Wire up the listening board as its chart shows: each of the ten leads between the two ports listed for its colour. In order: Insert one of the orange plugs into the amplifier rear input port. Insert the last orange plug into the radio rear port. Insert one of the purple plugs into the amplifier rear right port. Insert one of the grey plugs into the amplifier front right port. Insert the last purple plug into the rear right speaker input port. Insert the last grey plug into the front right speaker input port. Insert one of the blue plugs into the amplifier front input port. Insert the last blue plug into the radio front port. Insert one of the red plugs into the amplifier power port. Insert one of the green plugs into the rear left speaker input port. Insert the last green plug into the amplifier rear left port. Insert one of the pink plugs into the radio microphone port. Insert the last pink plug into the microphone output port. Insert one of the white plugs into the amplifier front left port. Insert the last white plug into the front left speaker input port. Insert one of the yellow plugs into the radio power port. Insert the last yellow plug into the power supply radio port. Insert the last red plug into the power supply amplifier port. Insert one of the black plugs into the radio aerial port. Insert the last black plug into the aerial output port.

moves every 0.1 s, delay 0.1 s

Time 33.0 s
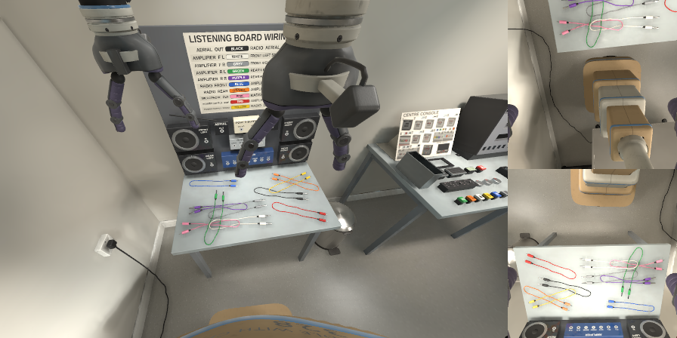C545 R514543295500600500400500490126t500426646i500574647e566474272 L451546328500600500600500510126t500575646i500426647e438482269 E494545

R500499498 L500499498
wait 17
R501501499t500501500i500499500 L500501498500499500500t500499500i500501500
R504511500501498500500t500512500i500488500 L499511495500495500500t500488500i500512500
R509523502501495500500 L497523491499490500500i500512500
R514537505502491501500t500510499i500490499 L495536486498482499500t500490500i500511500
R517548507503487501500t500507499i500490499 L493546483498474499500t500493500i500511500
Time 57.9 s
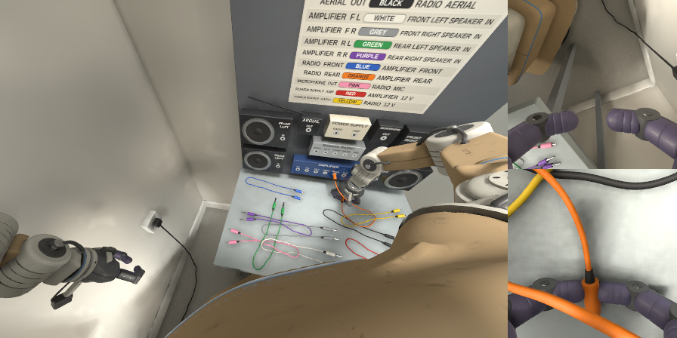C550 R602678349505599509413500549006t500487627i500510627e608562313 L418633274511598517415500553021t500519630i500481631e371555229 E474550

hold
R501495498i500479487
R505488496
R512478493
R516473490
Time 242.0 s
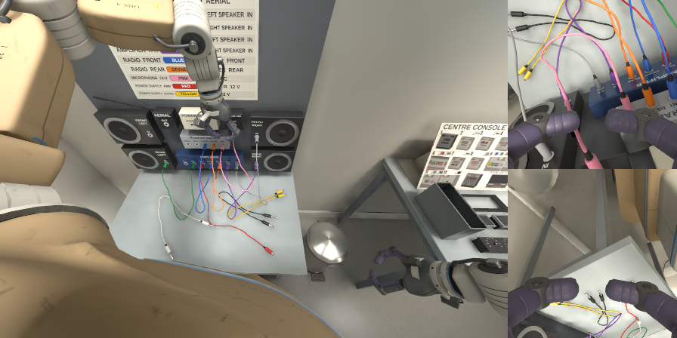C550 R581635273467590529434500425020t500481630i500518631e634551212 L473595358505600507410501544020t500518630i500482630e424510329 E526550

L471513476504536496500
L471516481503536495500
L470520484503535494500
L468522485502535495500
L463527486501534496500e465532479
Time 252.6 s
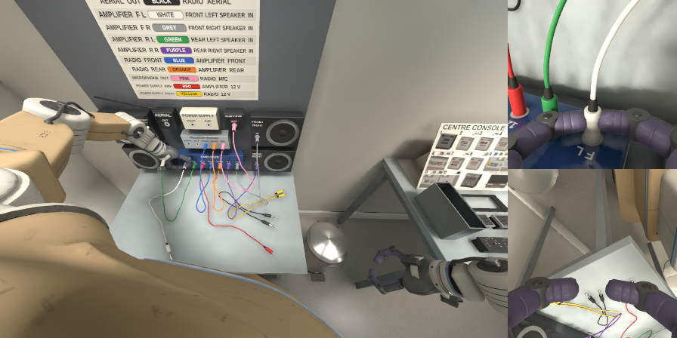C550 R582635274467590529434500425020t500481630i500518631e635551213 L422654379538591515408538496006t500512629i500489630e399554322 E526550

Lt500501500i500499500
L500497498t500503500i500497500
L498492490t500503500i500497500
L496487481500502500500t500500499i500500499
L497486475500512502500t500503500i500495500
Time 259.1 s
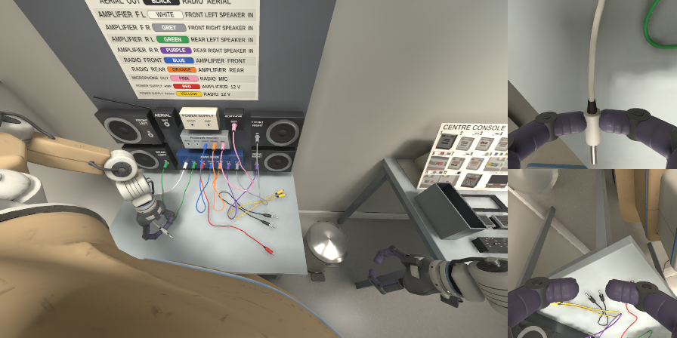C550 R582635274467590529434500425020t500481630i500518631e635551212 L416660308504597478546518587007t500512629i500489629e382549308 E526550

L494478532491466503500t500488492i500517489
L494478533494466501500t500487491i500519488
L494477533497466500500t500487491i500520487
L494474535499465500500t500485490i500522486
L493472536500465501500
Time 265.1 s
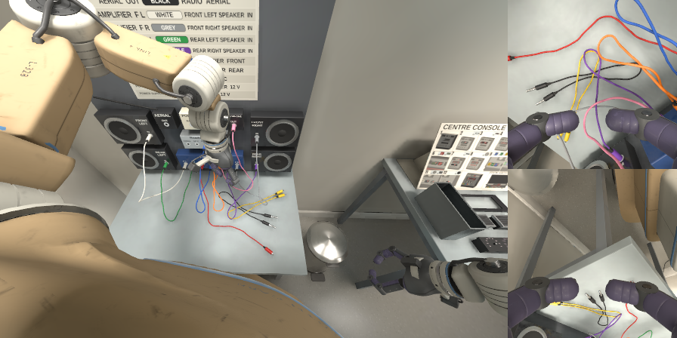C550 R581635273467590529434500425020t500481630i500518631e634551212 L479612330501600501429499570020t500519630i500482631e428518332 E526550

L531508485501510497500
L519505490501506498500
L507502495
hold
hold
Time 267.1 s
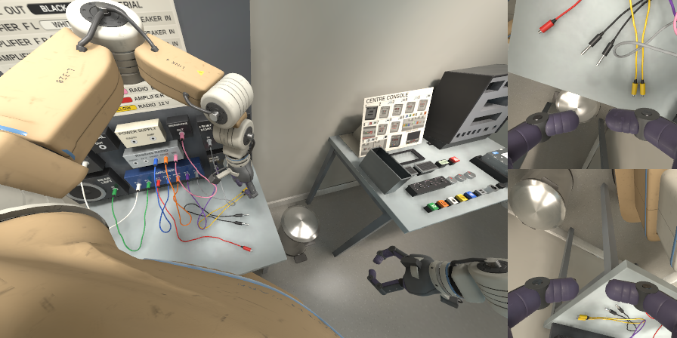C550 R581635274467590529434500425020t500481630i500518631e634551212 L492616325504600503438500578020t500519630i500482631e443521333 E526550

hold
L500500500t500501500
L505508505t500513500i500487500
L510519512501501499500t500517507i500476514
L515531520502502498500t500519513i500478514
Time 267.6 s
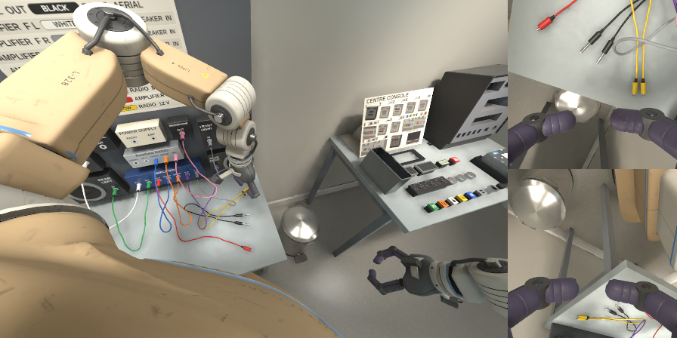C550 R581635274467590529434500425020t500481630i500518631e634551212 L494619327504600503438500579034t500526630i500476632e444523333 E526550

L518541527502503497500t500514512
L515547530502503497500
L507549531502503497500
L499550530e510534497
L493550527502502498500e506536495
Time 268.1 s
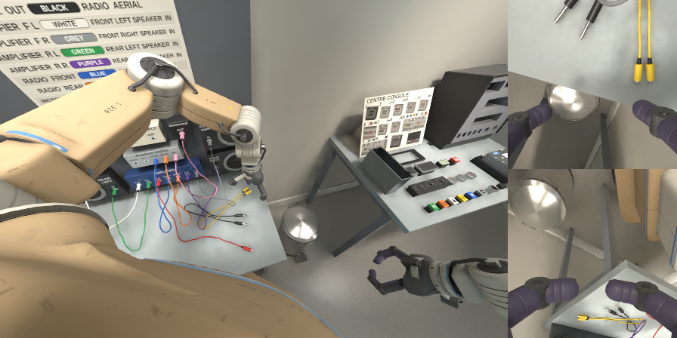C550 R581635273467590529434500425020t500481630i500518631e634551212 L501643342507600505442501582069t500543644i500457645e451539333 E526550

L489546522e501538494
L486541516
L488528510
L492518506
L495509503
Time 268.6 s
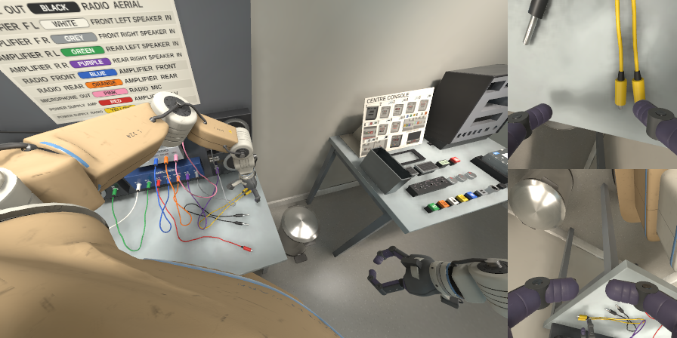C550 R581635273467590529434500425020t500481630i500518631e634551212 L496665351508600505443500582069t500543644i500457645e453556330 E526550

hold
hold
hold
L502499500491500494500
L505500501483499489500
L503503501488499491500
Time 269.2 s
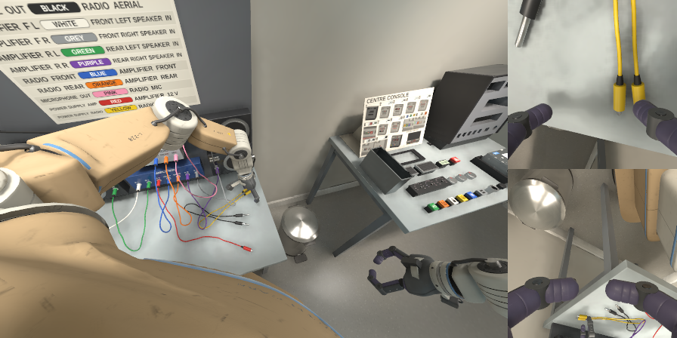C550 R581635273467590529434500425020t500481630i500518631e634551212 L496666352512599500443506582069t500543644i500457645e453559330 E526550

L500506500
L499507499
L499505499t500497496i500503496
L499506499t500495500i500507500
L500508498t500498498i500504494
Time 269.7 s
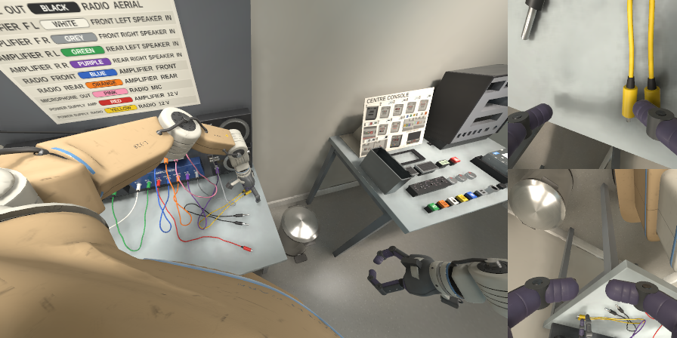C550 R581635273467590529434500425020t500481630i500518631e634551212 L497670352520598490444520580068t500542643i500458644e454564328 E526550

L500508497t500496495i500503496
L500508497t500496499i500505499
L500506498t500495499i500506500
L501506496t500496500i500507499
L502507495t500497500i500506498
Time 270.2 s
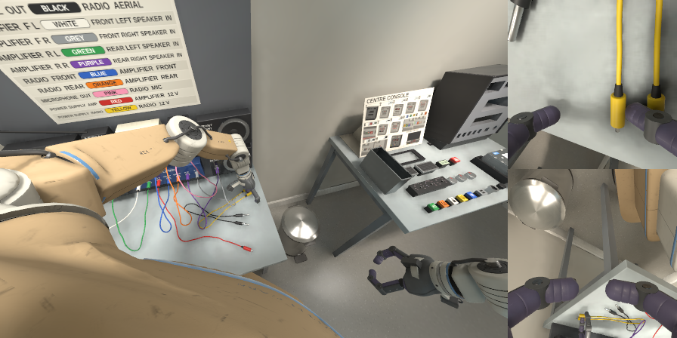C550 R581635274467590529434500425020t500481630i500518631e634551212 L497674353519598491443518580052t500535639i500466640e457567326 E526550

L502508494t500497500i500505498
Lt500498500i500505498
L502506492t500498500i500504497
Lt500498500i500504497
Lt500499500i500504497
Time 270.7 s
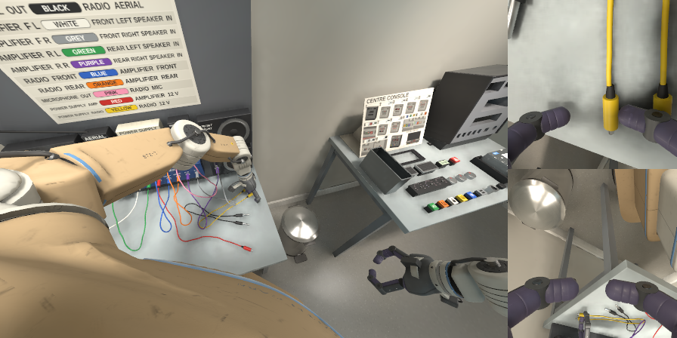C550 R581635274467590529434500425020t500481630i500518631e634551212 L499675352519598492444518581037t500528635i500475637e459569324 E526550

Lt500499498i500507493
Lt500503497i500499496
L498501496501500501500t500499497
L498501496504500503500t500496498i500498500
L495500495506500504500t500494499
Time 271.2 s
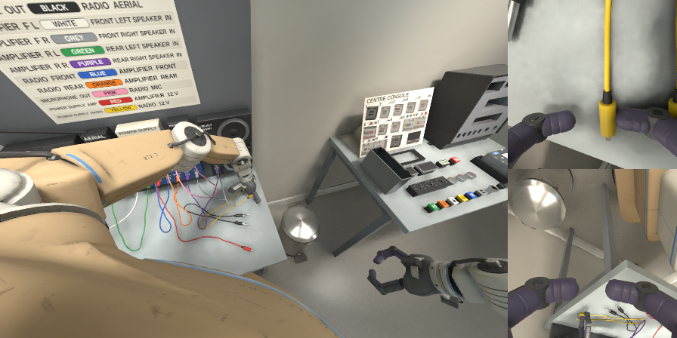C550 R581635273467590529434500425020t500481630i500518631e634551212 L499677351518598492444517581032t500527630i500478631e459569323 E526550

L493499495507500505500t500494500i500504500
L493499499508500505500t500499500i500503499
L494499503508500505500t500496498i500510495
L496499503505500503500t500501500i500503499
Lt500496498i500508497
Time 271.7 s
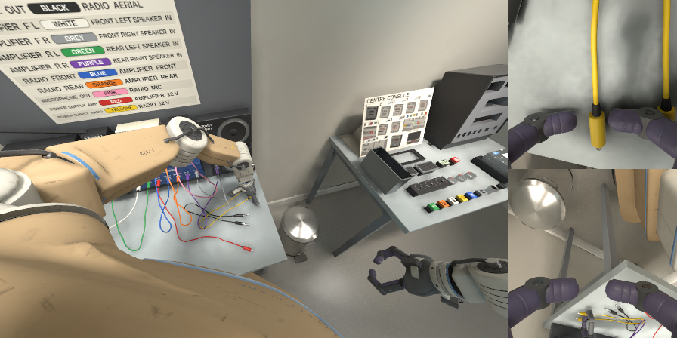C550 R581635273467590529434500425020t500481630i500518631e634551212 L496677351509599506443501582019t500519628i500484628e458567325 E526550

Lt500500501i500500502
Li500496502
Lt500501502
hold
hold
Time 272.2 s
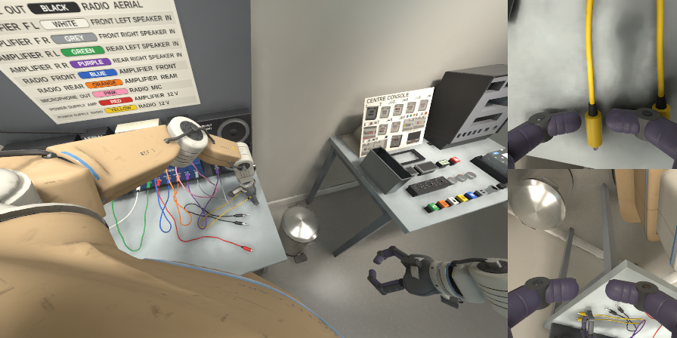C550 R581635273467590529434500425020t500481630i500518631e634551212 L496677352509599506443500582019t500519629i500483630e458567325 E526550

L498499499
hold
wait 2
L500499500
L501500502t500498500
L501501501t500496499i500503499
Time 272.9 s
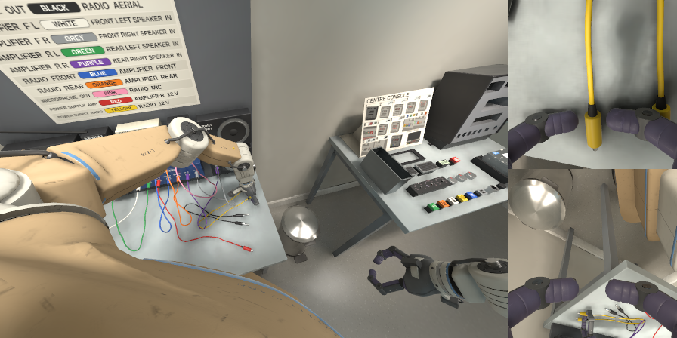C550 R581635273467590529434500425020t500481630i500518631e634551212 L496678352509599506443500582021t500519630i500481630e458568325 E526550

L500502500500500500500t500495498i500506497
L499502499t500494497i500509496
hold
Lt500499501i500502500
hold
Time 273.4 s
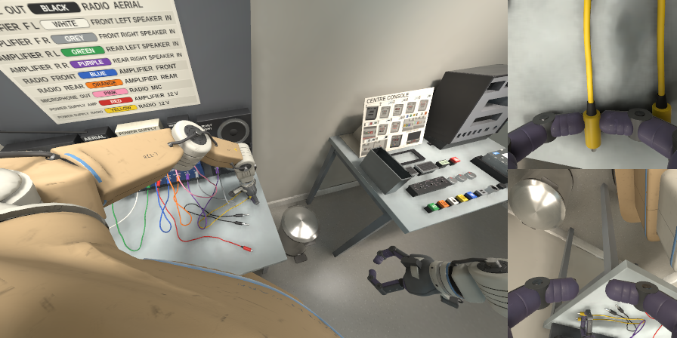C550 R581635273467590529434500425020t500481630i500518631e634551212 L496679353508599506443500582009t500513627i500487627e460569324 E526550

Lt500495499i500508497
Lt500489494i500517490
Lt500487493i500519488
Lt500486493i500520488
hold
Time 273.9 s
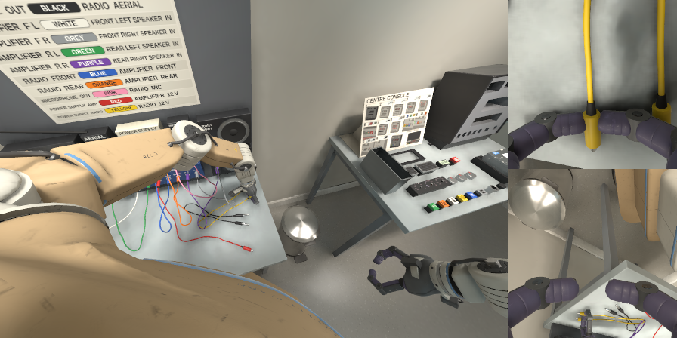C550 R581635273467590529434500425020t500481630i500518631e634551212 L496679353508599506443500582006t500511627i500488627e460569324 E526550

L499499498
L500495498
L502489499
L504478501
L506473501
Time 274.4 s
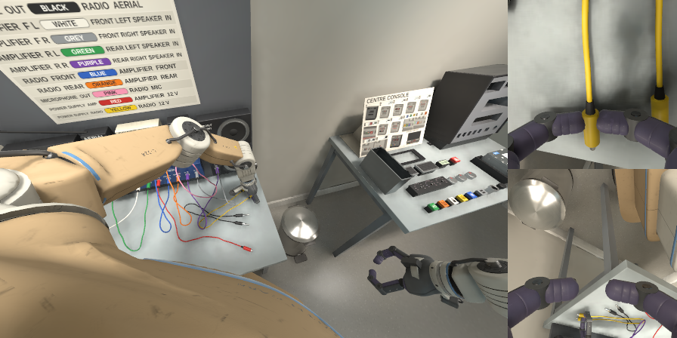C550 R581635273467590529434500425020t500481630i500518631e634551212 L497675353508599506443500582006t500510628i500488628e459567325 E526550

L504481501
L501492500
hold
hold
L505487498
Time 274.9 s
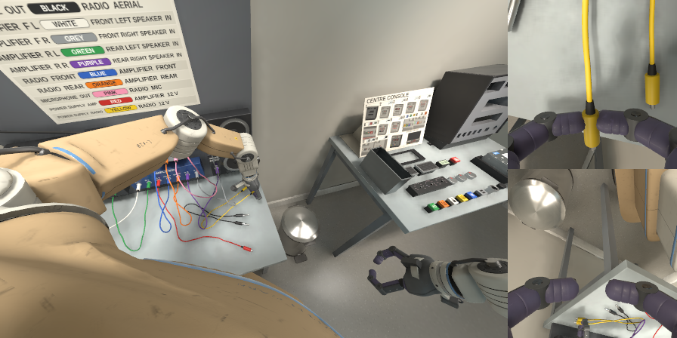C550 R581635273467590529434500425020t500481630i500518631e634551212 L499669353508599506443500582006t500510628i500488628e458562327 E526550

L512473498
L518459498500501499500
L522449498500502499500e508466506
L520443498500502499500e509462506
L517441497500502499500
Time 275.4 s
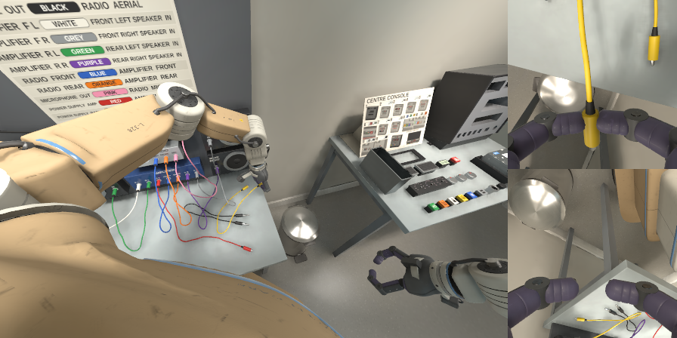C550 R581635273467590529434500425020t500481630i500518631e634551212 L508650353510599507444500583006t500510628i500488628e459551330 E526550

L511440496500503499500
L507440497
L503438498500502500500
L500439498
L498439499
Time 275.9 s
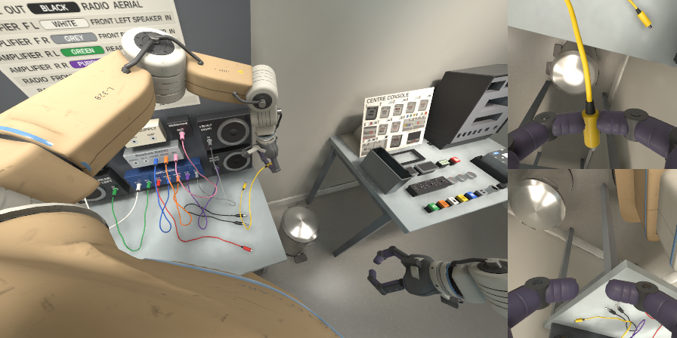C550 R581635273467590529434500425020t500481630i500518631e634551212 L513617352512599508448500585006t500510628i500488628e457530332 E526550

L496438500499500500500e497461492
L495439499e498458488
L495439499e501456483
L494439498e503457480
L494439498e505459476
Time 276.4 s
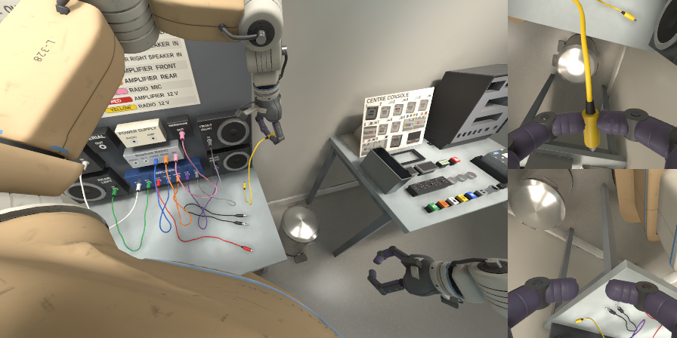C550 R581635273467590529434500425020t500481630i500518631e634551212 L512581352512599507448500585006t500510628i500488628e453503325 E526550

L494437497499499501500e510462472
L495439495498498502500e517466469
L496450495498498502500e521475471
L496461495499498502500e520482474
L492470488499497503500e512484478
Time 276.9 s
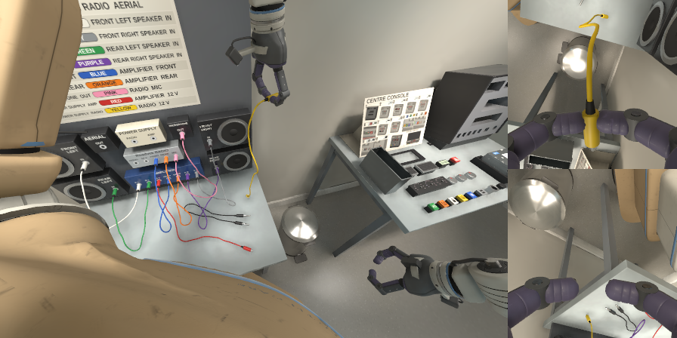C550 R581635273467590529434500425020t500481630i500518631e634551212 L510554350510599506446501584006t500510628i500488628e457487312 E526550

L489475480498497503500e503484481
L487479474498497503500e496484482
L486485471498497503500e493486484
L486491469497497503500e489489488
L485495468497497503500e486489489
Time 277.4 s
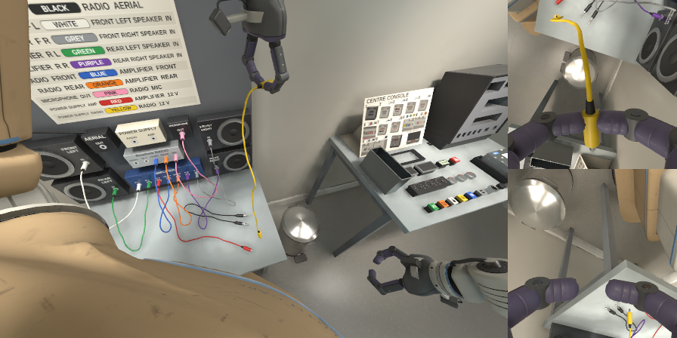C550 R581635274467590529434500425020t500481630i500518631e634551212 L504542338504600504441500581006t500510628i500488628e456478302 E526550

L484499468497496503500e484492493
L484501468497496503500e484495497
L484501469497497503500e484496498
L483501469497497503500e483495495
L482501468497497502500e482496495
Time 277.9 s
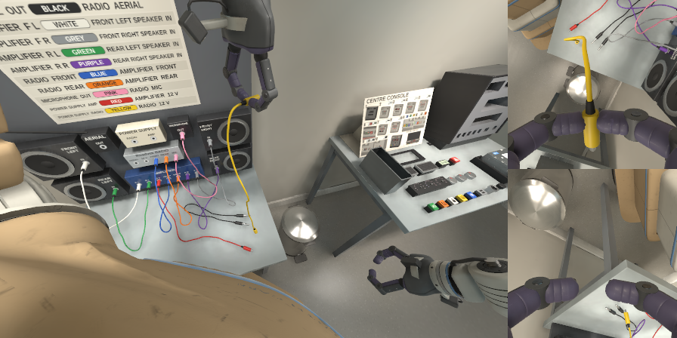C550 R581635274467590529434500425020t500481630i500518631e634551212 L497543321499600500436500576006t500510628i500488628e445473298 E526550

L482499469497497502500
L480499469497497503500
L482499473497497502500
L489499483
hold
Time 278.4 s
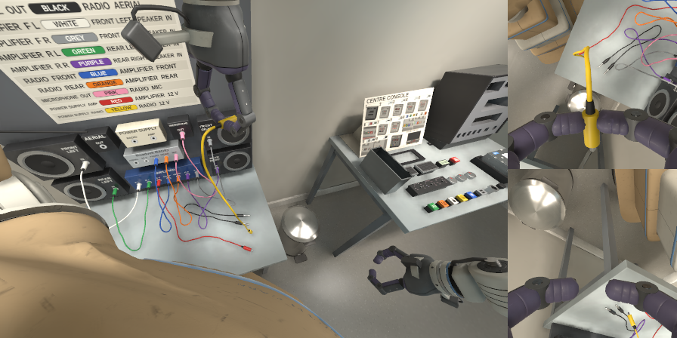C550 R582635274467590529434500425020t500481630i500518631e634551212 L488542306496600496431500573006t500510628i500488628e435472297 E526550

L498499499499500501500
hold
L499499499
hold
B500500501
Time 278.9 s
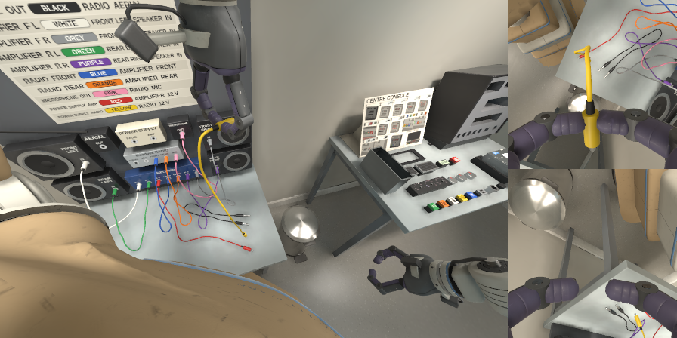C550 R581635274467590529434500425020t500481630i500518631e634551212 L487542305495600495431500573006t500510628i500488628e434472296 E526550

B500500512
B500500529
B500500545
B500500556
B500500562
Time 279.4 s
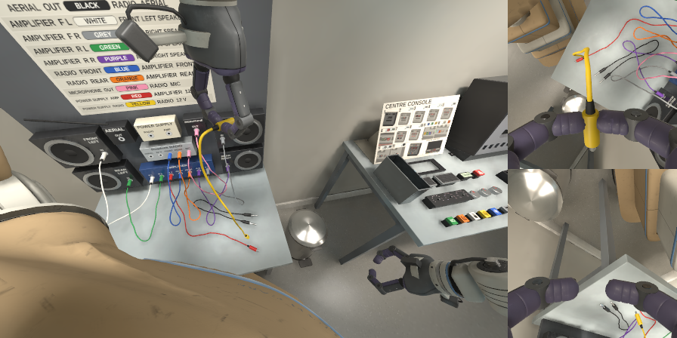C550 R581635274467590529434500425020t500481630i500518631e634551210 L487543305495600495431500573006t500510628i500488628e435472298 E526550

B500500561
B500500553
B500500540
B500500523
hold
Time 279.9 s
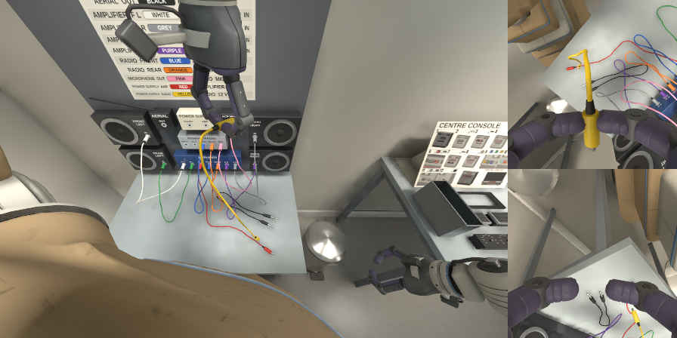C550 R581635274467590529434500425020t500481630i500518631e634551211 L487543305495600495431500573006t500510628i500488628e435472297 E526550

hold
hold
L498512500500499500500 B500500500
L496527502500497500500
L491540510500493499500
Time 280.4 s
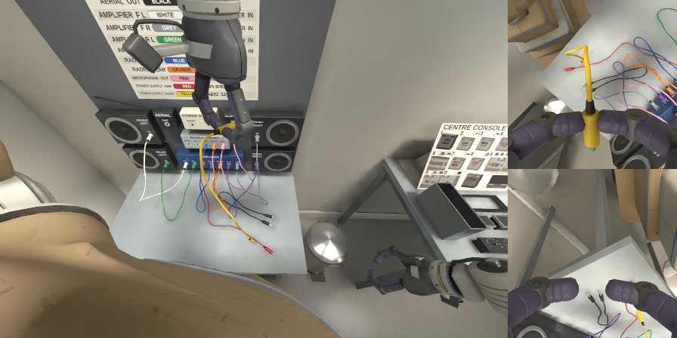C550 R581635274467590529434500425020t500481630i500518631e634551213 L487549306494600495430500571006t500510628i500488628e434475301 E526550

L484549518501490498500
L475547526501487497500e476527528
L468539531501484496500e468526521
L464535535501483496500e464528518
L462533537500484496500e463531514
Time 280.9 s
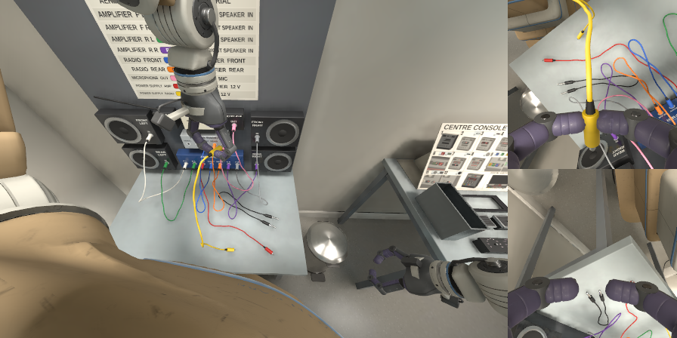C550 R581635274467590529434500425020t500481630i500518631e634551212 L476571319500600495415503553006t500510628i500488628e424486313 E526550

L463533536500486494500e461533509
L462534537500485493500e459536505
L462535537500485492500e459540502
L463536537501485492500e463544500
L466535537503484491500e466546496
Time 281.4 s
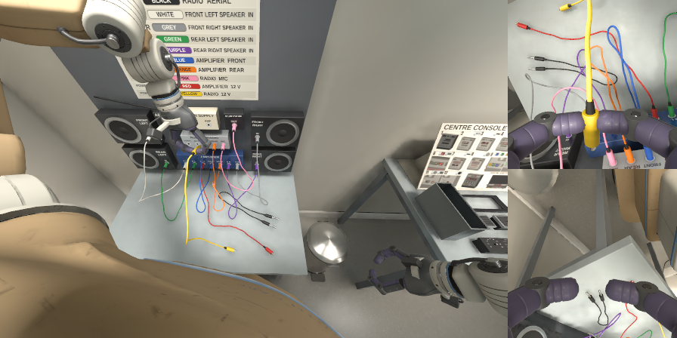C550 R582635274467590529434500425020t500481630i500518631e635551212 L457590339515599494405516528006t500510628i500488628e402506318 E526550

L469536537505483490500e470545492
L473538538506485492500e480540494
L477540540506488494500e491532499
L486537538504493497500e507517509
L494533534e516512516
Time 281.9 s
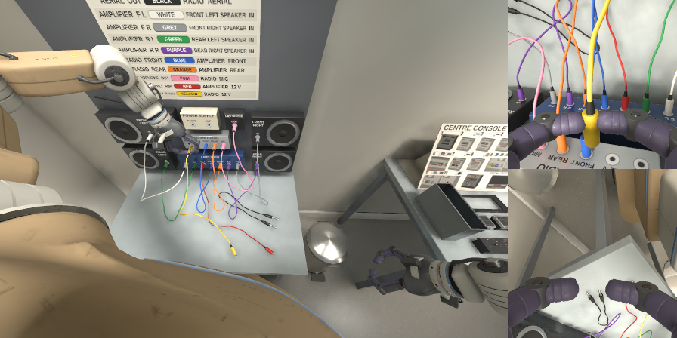C550 R582635274467590529434500425020t500481630i500518631e635551212 L443613360529596505404529504006t500510628i500488628e389528316 E526550

L499524525e516512515
L501516517e513508512
L501507508
hold
hold
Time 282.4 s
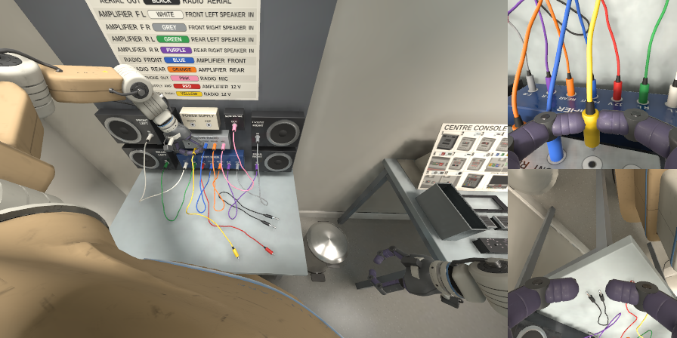C550 R582635273467590529434500425020t500481630i500518631e635551212 L442623370529595507404529503006t500510628i500488628e396533322 E526550

hold
L500498500501500499500
hold
hold
hold
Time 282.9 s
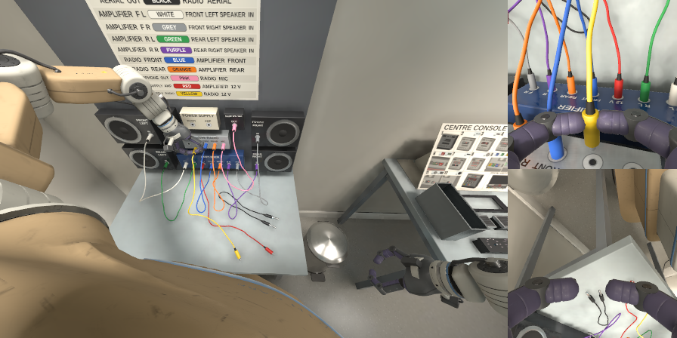C550 R582635273467590529434500425020t500481630i500518631e635551212 L442623371530595508405530504006t500510628i500488628e396533321 E526550

hold
hold
hold
hold
hold
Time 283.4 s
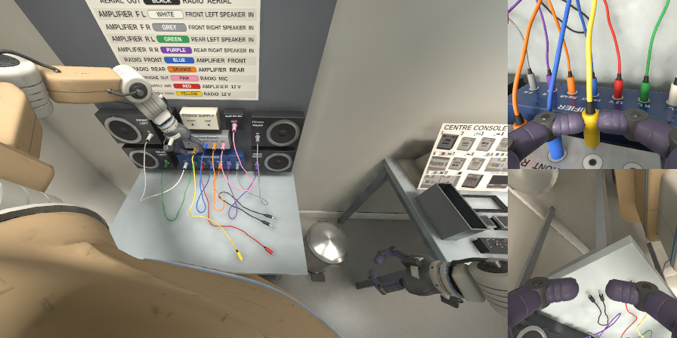C550 R582635273467590529434500425020t500481630i500518631e635551212 L442623371530595508405530504006t500510628i500488628e396533321 E526550

hold
Lt500487491i500521487
hold
hold
hold
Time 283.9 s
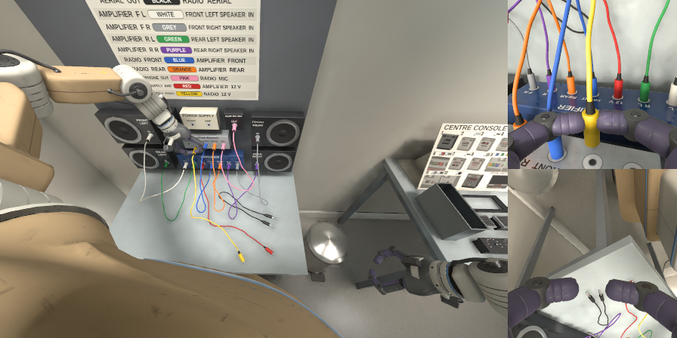C550 R582635273467590529434500425020t500481630i500518631e635551212 L442623371530595508405530504006t500510628i500488629e396533321 E526550

hold
hold
hold
hold
hold
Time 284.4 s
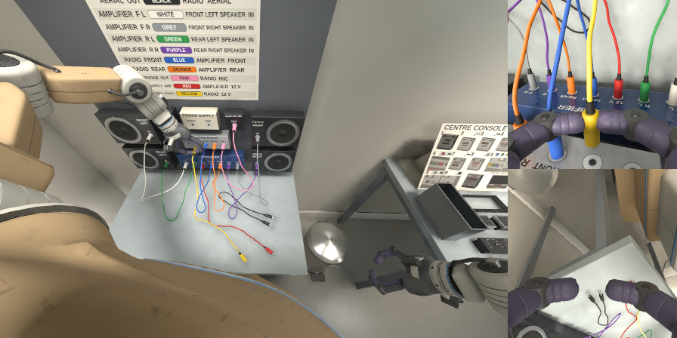C550 R582635273467590529434500425020t500481630i500518631e635551212 L442623371530595508405530504006t500510628i500488629e396533321 E526550

hold
hold
hold
hold
hold
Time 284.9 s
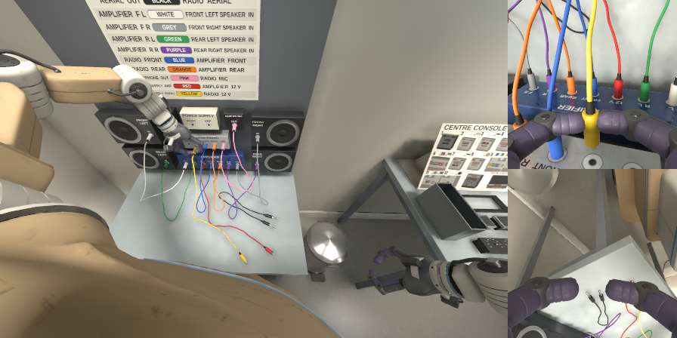C550 R582635273467590529434500425020t500481630i500518631e635551212 L442623371530595508405530504006t500510628i500488629e396533321 E526550

hold
hold
hold
L501498503
L502498508
L501498509
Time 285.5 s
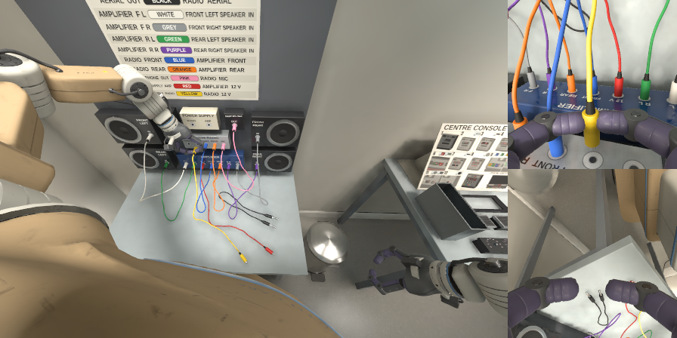C550 R582635273467590529434500425020t500481630i500518631e635551212 L442623372530595508405530504006t500510628i500488629e396533322 E526550

L501498508501500500500
L500498507
L500498507
L501497509
L501497510
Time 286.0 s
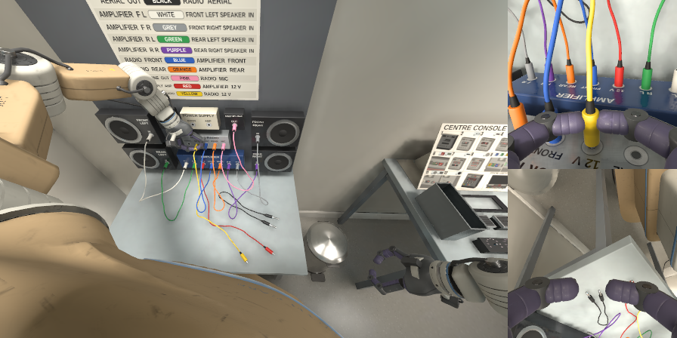C550 R582635274467590529434500425020t500481630i500518631e635551212 L442623377530595508405530504006t500510628i500488629e400533325 E526550

L501498509
hold
hold
hold
hold
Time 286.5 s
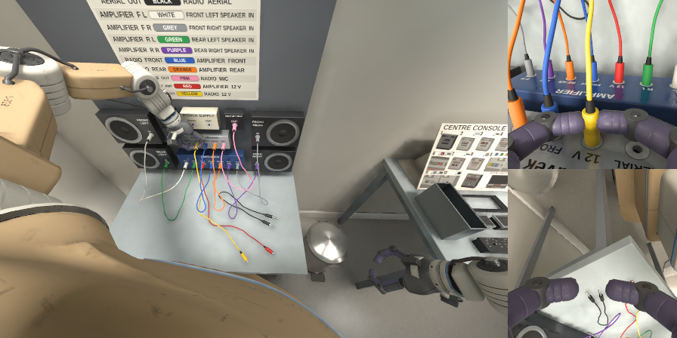C550 R582635274467590529434500425020t500481630i500518631e635551213 L443623378530595508405530504006t500510628i500488629e402534326 E526550

L501497501t500491494i500515491
L501498499t500497498i500505498
L501498499t500501500i500499500
L501497498t500502500i500498500
L499492490i500498500
L498485479500502501500i500499500
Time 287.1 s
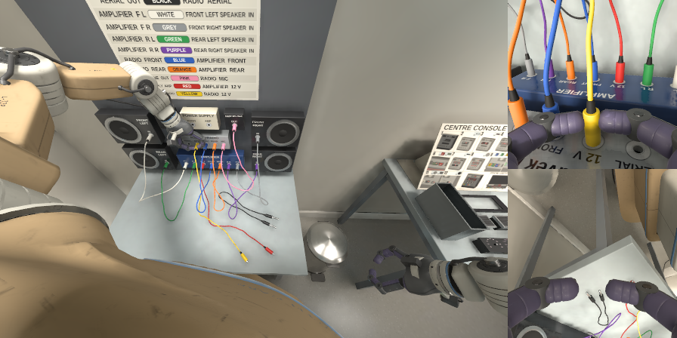C550 R582635274467590529434500425020t500481630i500518631e635551212 L443623377530595508405530504011t500514629i500486629e399533324 E526550

L502479468499510504500t500503500i500498500
L510477462499520506500t500504501i500497501
L518477457500527508500t500504501i500497501
L523478453501532508500t500503501i500497501e508483503
L528485453502535507500i500498501e515483507
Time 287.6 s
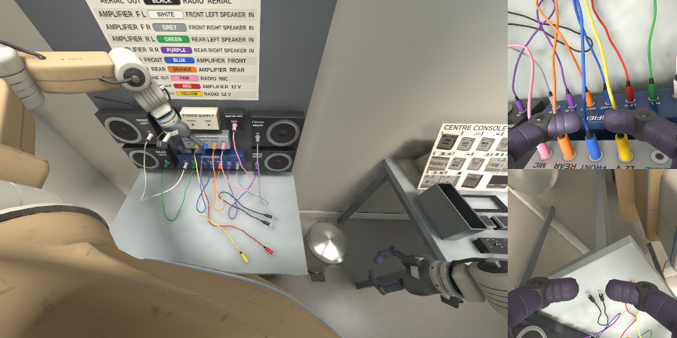C550 R582635274467590529434500425020t500481630i500518631e635551212 L446613360523597502407522529017t500517629i500484630e395528321 E526550

L531494454503536507500
L533502457503536506500
L536508458503537504500
L536514459503536502500
L536519458503536501500
